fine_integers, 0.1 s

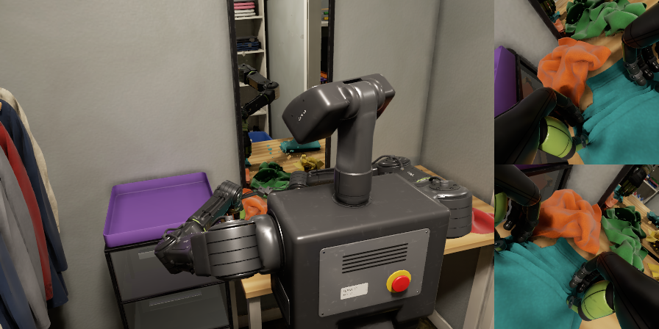R 602 -35 830, -8 10 -99, 99 10 -7, 11, tips 15 35 124, 21 61 125, 4 60 125, -13 61 121, -28 62 109. L 612 106 832, -8 -9 -99, -99 10 7, 19, tips 15 -29 125, 21 -63 125, 4 -64 125, -13 -62 122, -28 -64 109. Base. Camera -525 300 1580, 90 -18 -40, -22 -97 -6
60206,-3455,83045,-20263,-22312,-260,1073,1485,3467,12395,2132,6066,12493,429,6015,12470,-1252,6084,12119,-2794,6198,10910,61182,10577,83153,20312,-22359,246,1931,1477,-2882,12453,2106,-6259,12526,379,-6365,12478,-1269,-6231,12154,-2800,-6382,10933,0,0,0

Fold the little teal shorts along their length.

60458,-3533,83202,-20272,-22320,-262,2737,1509,2552,12445,2130,6770,12550,426,7125,12523,-1252,6822,12119,-2797,7002,10910,61509,10594,83268,20310,-22360,252,2689,1488,-2520,12469,2107,-6814,12524,385,-6853,12529,-1265,-6832,12155,-2755,-7037,10934,0,5,2
